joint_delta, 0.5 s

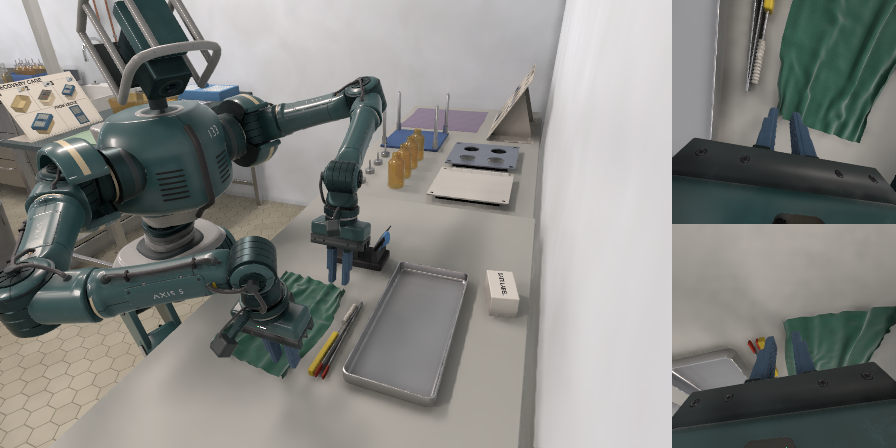R joints 82 36 -79 82 93 -90 -59, 524 -154 921, -5 19 -98, -97 -26 0, 22. L joints 108 30 -114 102 -76 62 -8, 457 69 920, 5 -20 -98, -96 -26 0, 18. Torso joints 354. Base. Camera 933 -485 1440, -57 67 -48, 77 63 -5

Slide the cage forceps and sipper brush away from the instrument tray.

R524407484432504504526510 L530516502637457472629504 T498
